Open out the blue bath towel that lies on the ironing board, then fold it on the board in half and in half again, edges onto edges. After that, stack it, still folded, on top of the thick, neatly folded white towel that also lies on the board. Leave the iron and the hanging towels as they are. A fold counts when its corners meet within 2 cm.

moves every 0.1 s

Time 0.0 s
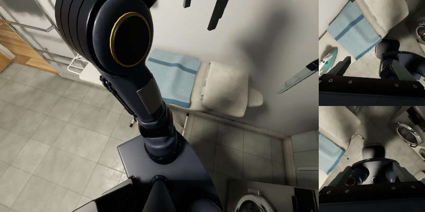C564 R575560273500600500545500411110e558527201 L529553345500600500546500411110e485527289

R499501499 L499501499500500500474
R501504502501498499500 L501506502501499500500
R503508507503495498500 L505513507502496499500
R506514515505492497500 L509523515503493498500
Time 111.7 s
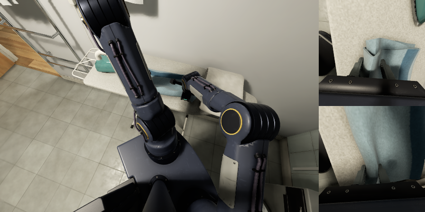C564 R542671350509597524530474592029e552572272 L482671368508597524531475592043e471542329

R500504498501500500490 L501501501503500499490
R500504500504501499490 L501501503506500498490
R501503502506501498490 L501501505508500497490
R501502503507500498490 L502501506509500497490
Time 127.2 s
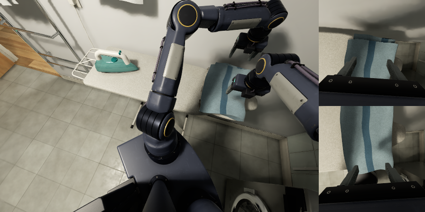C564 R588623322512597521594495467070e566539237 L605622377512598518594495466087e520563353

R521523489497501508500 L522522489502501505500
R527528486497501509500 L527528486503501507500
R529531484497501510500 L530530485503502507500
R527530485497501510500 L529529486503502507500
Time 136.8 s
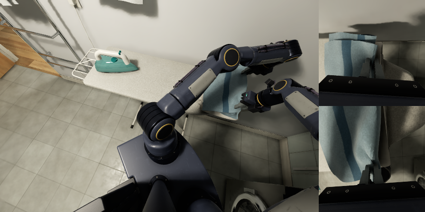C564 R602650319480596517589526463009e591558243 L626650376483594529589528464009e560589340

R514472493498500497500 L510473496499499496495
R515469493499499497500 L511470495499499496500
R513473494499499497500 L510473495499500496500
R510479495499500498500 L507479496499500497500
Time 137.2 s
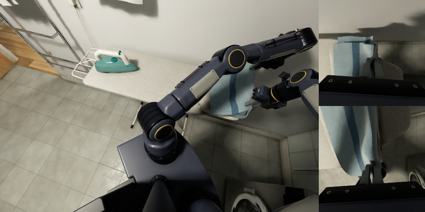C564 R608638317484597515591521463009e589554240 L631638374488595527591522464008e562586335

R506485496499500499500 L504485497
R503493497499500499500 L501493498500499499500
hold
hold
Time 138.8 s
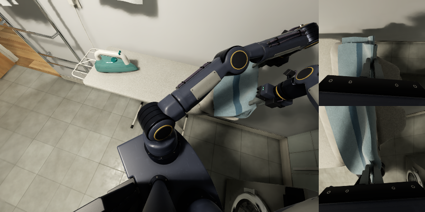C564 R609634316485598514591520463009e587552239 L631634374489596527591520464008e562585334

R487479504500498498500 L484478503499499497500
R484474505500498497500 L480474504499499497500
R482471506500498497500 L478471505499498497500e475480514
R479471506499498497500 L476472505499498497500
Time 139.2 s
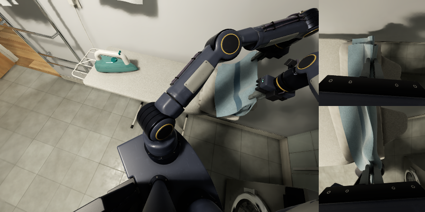C564 R603624319488598514592516465009e582548239 L623623377493596526592516465008e552575341

R478474506499498497500 L475474506499498497500
R476476507500498497500 L472476507499499497500
R474478507500498498500 L471478507499499498500
R473480507499498498500 L470480507499498498500
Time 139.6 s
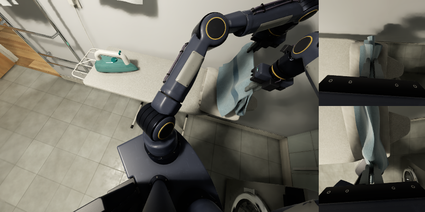C564 R593613323491599512594512467009e576545240 L612613380496597524594512467008e539566346

R474483506499498498500 L472483506499498498500
R476485506500498498500 L474485506499498498500
R482488504 L480488505
R487492502500499499500 L486491503499499499500
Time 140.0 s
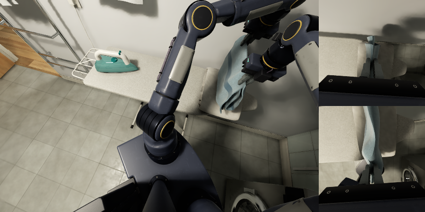C564 R583606326494599512595510469009e571544242 L602606383498597523595509469008e529560347

R494496500 L493496500
R498499499
hold
hold
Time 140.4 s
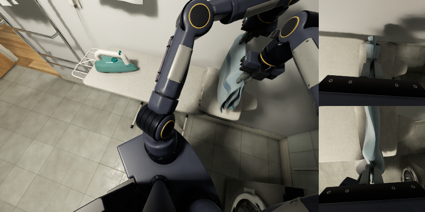C564 R582605326494599511595509469009e570544242 L600605384498597522595509469008e527559347

hold
hold
hold
L500499498
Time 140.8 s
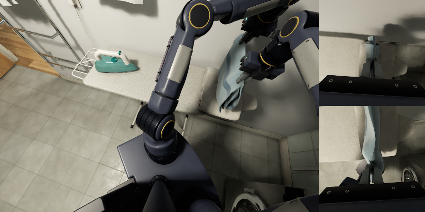C564 R582605326494599511595509469009e570544242 L600605384498597522595509469008e527559347

hold
hold
hold
hold
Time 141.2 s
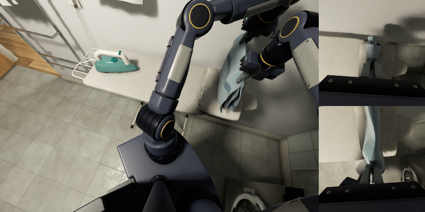C564 R582605326494599511595509469009e570544242 L600605384498597522595509469008e527559347

hold
hold
hold
hold
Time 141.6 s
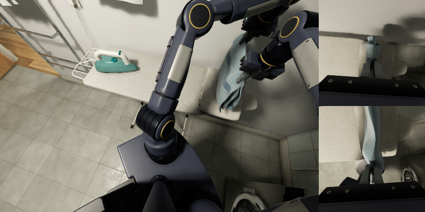C564 R582605326494599511595509469009e570544242 L600605384498597522595509469008e527559347

hold
hold
hold
hold
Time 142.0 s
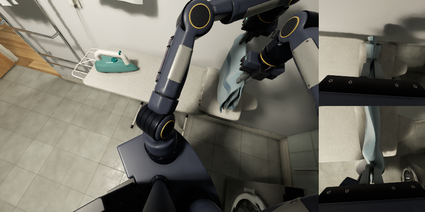C564 R582605326494599511595509469009e570544242 L600605384498597522595509469008e527559347

hold
hold
hold
hold
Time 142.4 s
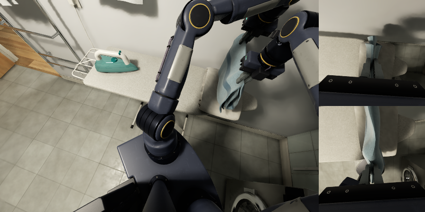C564 R582605326494599511595509469009e570544242 L600605384498597522595509469008e527559347

hold
hold
R491501500 L492501500500500499500
R482501502 L483501502e482497505
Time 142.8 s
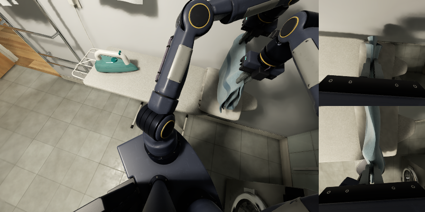C564 R582605326494599511595509469009e569544242 L600605384498597522595509469008e526559348

R471502504 L472501504500500498500
R466502505 L467501505
R462503505 L464502505499500498500
R463506505 L465504505499500498500
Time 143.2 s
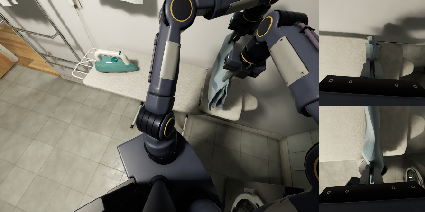C564 R567606329494599511595509469009e563543244 L586606387501598522595506469007e512554349

R464511505 L464508505499499498500
R466515505 L466511505499499497500
R468520504 L468515505499500497500e470493494
R472524503 L471518504499500497500e473496495
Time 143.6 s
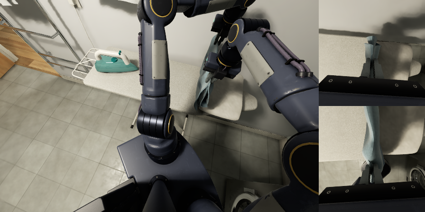C564 R552612332494599511595509469009e557544248 L572611390504598521595503469007e498549346

R483530500501499502500 L481525500499500497500
R494534497502499505500 L493530496
R508532494503500508500 L509530493
R518529491503500509500 L520528491
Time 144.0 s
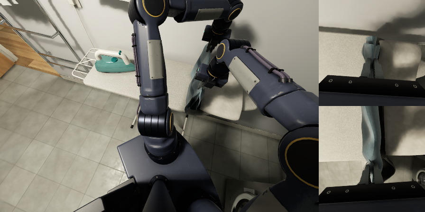C564 R549624332489599513594514470009e560545249 L567621390506598520595500469007e495550347

R524523490503500511500 L527523489
R527518489504499512500 L529519488
R530515489504499512500 L531517488e523517513
R531515488504500512500 L531518488
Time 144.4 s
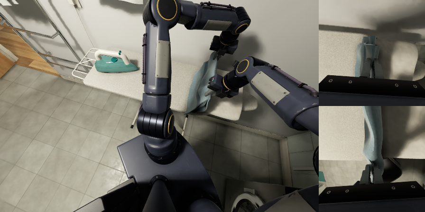C564 R561634328472594518590532471008e575548245 L581632385506598520595500469007e504557352

R530515489504501512500 L531517489500500499500
R531514488504501512500 L532516488
R531512488503500511500 L533514488500500498500
R532511488503500511500 L534512487
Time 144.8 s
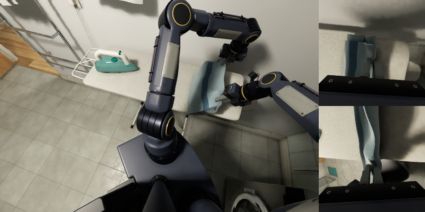C564 R574640323457587523583549473008e590554240 L594639380507598520595500469008e515563355

R532511488503500511500 L534511488499500498500
R533510488504500511500 L534511488499500497500
R530509489503500510500 L532510488500500497500
R528508490503500509500 L529509489500500497500e524515499
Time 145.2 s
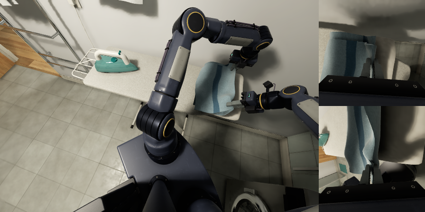C564 R588644319444578527574562476008e602563235 L609643376509598519595497469008e527569355

R524508491503500508500 L525508490e522516499
R520507492502500506500 L521507492500500498500
R514505494501500505500 L515504493
R510503495501500503500 L510503495500500498500
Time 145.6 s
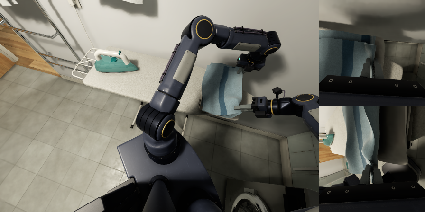C564 R597647316436571530568570478008e609571233 L618646373511598519595495469008e535574354

R504502497501500502500 L505502497
R501500498
hold
hold
R499501499
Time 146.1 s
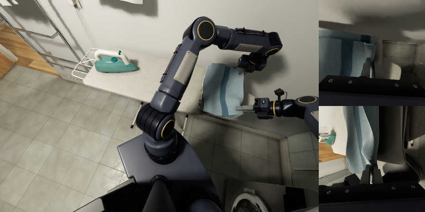C564 R598647316435570530567571478008e610572232 L619646372512598519595494469008e536575353

R499501499500500500540 L500501499500500500540
R499501499500500500540 L500501499500500500540
R500500499500500500540 L500501498500500500540
R500500499500500500540 L500500498500500500540
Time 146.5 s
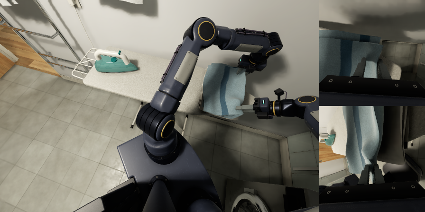C564 R598647316436570530567571478012e610572232 L619647372511598519595495469030e536575353

R499500498500500500538 L499500499500500500530
L499500499
hold
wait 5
R501500499 L499499499
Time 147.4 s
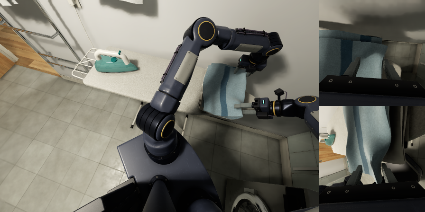C564 R598647316436570530567571478050e610572232 L619647372511598518595495469060e536575353

R508496497 L500497499
R516490493 L501493498
R521482488500500498500 L502489497
R521478485500499496500 L503486497
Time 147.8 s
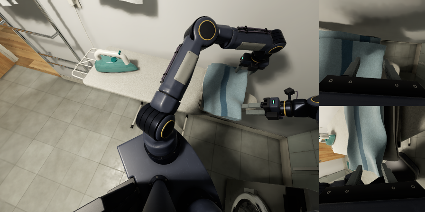C564 R605641312437572530568570478050e610571230 L620643372511598519595495469060e536574352

R513481485499498491500 L503484498
R504487487499498486500 L503485499
R495489489499498483500 L502485501
R492489488499497483500 L501485503
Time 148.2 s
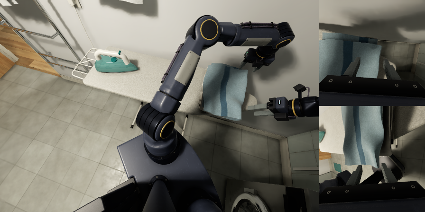C564 R607636308449582527580556479050e605560226 L622637372511598518595495469060e537572351

R491489488498497483500 L501486506
R491490488498497483500 L500488508500500501500
R490491489499497483500 L499489510501500502500
R488493491499497483500 L499490511501500502500
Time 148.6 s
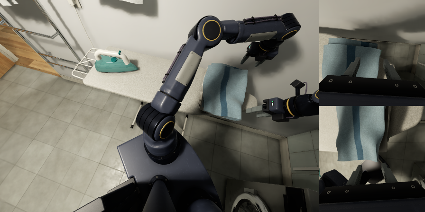C564 R603631303473594523593531482050e594548221 L622631377509598519595497469060e539572349

R483496492500497483500 L498492512
R478498493502497484500 L498493513500500501500
R475501494502497486500 L498493512501500502500
R477503496502497487500 L498493509
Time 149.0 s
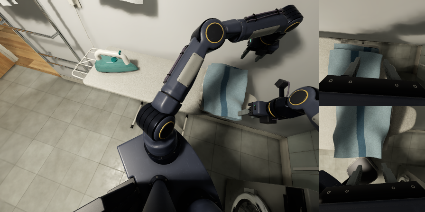C564 R594630301494597524599509487050e583539218 L622627382507598519595499469060e542573349

R482503497502497490500 L499495507
R486502498502498493500 L499497506
R493502498501499496500
hold
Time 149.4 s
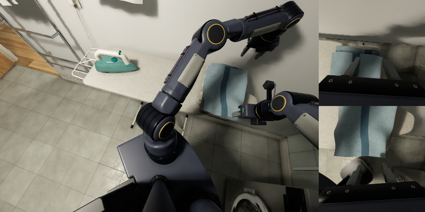C564 R589631300503596526599500490050e577535218 L622626385507598520595499469060e543574348

R499501499
hold
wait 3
Re506502500
Re510503498
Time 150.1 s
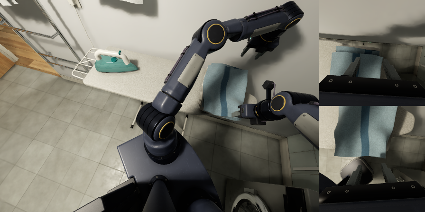C564 R589631301502596526599500490050e578536218 L622626385507598520595499469060e543573348

R498500500499501499520 L496500499500500500510e497502503
R491499505499502497500e497501508 L487500500499500497500
R481498513498504494500 L476498501497500494500
R471496521497506491500 L462497502495501490500
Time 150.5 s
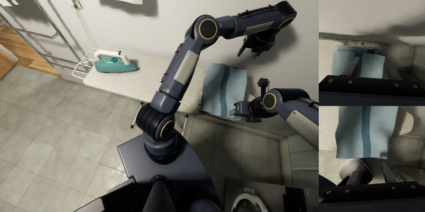C564 R585631304507597524599496487055e576536221 L616626385511598518595495469070e534571352

R465495525496507489500 L454498502493501487500
R462494527496507488500 L451497502493500486500
R462495527496508488500 L451497501493500487500e432486504
R464496525496508488500 L452497500493501487500e436491499
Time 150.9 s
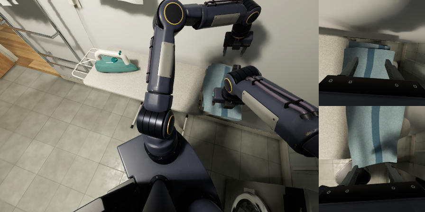C564 R572629314523596517596480479070e561537236 L600625386528596510592476470070e506563356

R464498525496507488500 L452499501493501486500e437494495
R466501524495505487500 L453504501493501486500e440499493
R469505522495503485500 L453509501493501485500e442507493
R471510521494502484500 L454515500492501485500e442517494
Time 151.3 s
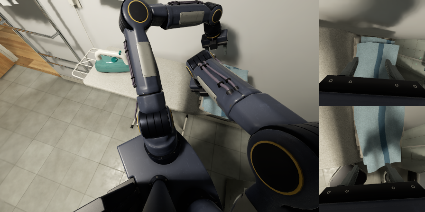C564 R556628326545589506586458472070e543545251 L577626387549587499583452472070e479562354

R473514519494501484500 L457520499492501484500
R478519516494501485500 L464526499493501484500
R484526512494501487500 L473531498494501484500
R492533508494501489500 L484536497494501486500
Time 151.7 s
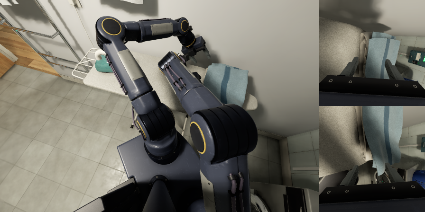C564 R547636334563577497574438476070e528562265 L562637387568572489569431477070e457576353

R498534504496501492500 L493536497495501489500
R501529501498501494500 L498529496497501492500
R501520500498500496500 L499519496498501495500
R500510499 L499509497
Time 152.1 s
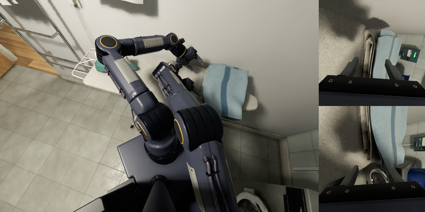C564 R547648335571570492568430478070e523574271 L560649386577562484559422481070e451592355

R500504499500500500500 L500504499500500499500e498509501
hold
L499500499
R501500498500500500476
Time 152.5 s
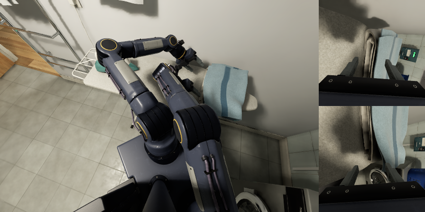C564 R547649335571570492567429478070e523575271 L560650386578561484558421481070e450595355

R505500496499501499500
R511500495498502499500
R517501493497503499500
R520501491496503498500
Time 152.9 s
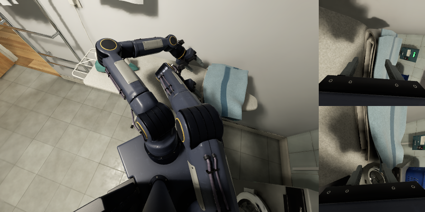C564 R551649334571569488566428479046e525575272 L560650386578561484558421481070e450595355

R521500490496503498500
R522500491497503499500
R520500492
R518501492
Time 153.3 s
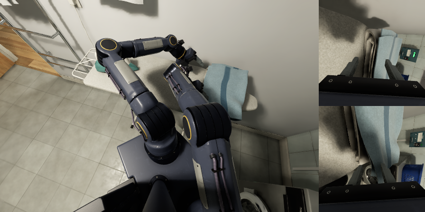C564 R559649331572567482564426480046e529574272 L560650386578561484558421481070e450595355

R515500493
R512500495
R509500496
R506501496
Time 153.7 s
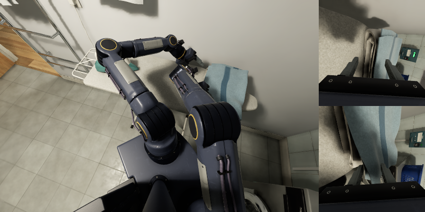C564 R566649329572567482564426480046e532571271 L560650386578561484558421481070e450595355

hold
hold
hold
R500500499500500499460
R500500499500500499460
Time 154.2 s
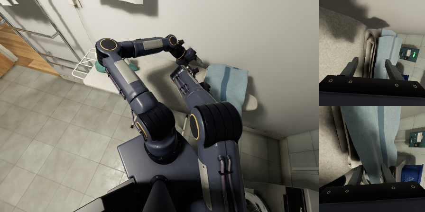C564 R566649328572567482564426480046e532571271 L560650386578561484558421481070e450595355

R499501499500500500460
hold
R500500498500500500490
R500500498500500500490
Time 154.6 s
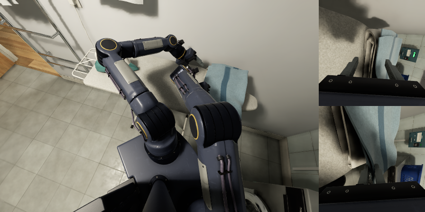C564 R566649328572567482564426480015e532571271 L560650386578561484558421481070e450595355

R500501498500500500492
R499501499500500500490
R500501499501500500490
R500500498501500500490
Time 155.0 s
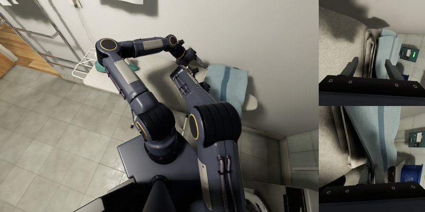C564 R566649328572567482564426479008e532571271 L560650386578561484558421481070e450595355

R499500498500500500495
R499501499500500500492
R500501499500500500495
R500501498
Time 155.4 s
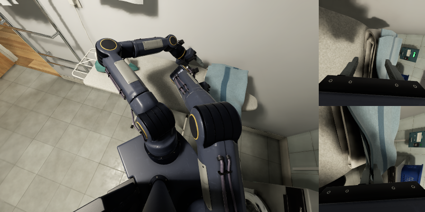C564 R566649328572567482564426479007e532571271 L560650386578561484558421481070e450595355

hold
hold
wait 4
R497496499501500502500
R493490500501500504500
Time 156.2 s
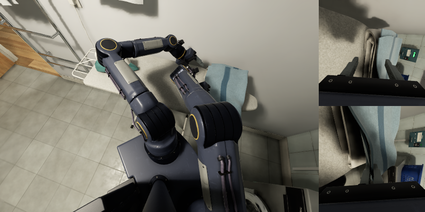C564 R566648328571568482565427479007e532570271 L560650386578561484558421481070e450595355

R489483501502500505500
R485479502502500507500
R481479503502500507500
R479482503502500507500
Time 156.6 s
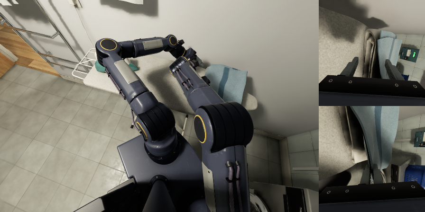C564 R560640330565575484571433477007e533565268 L560650386578561484558421481070e450595355

R478485503502500506500
R479488504502500506500
R484492502502500505500
R489494501501500503500
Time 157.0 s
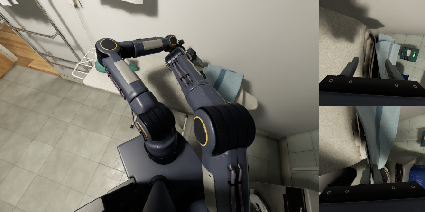C564 R552635332559580486576440475007e533563267 L560650386578561484558421481070e450595355

R494497500501500502500
R497499499
hold
hold
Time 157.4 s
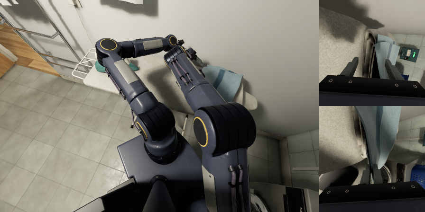C564 R550634332557581487577441475007e532563266 L560650386578561484558421481070e450595355

hold
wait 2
L503499494499500499474
L506498490498501497500
L510497485497502495500
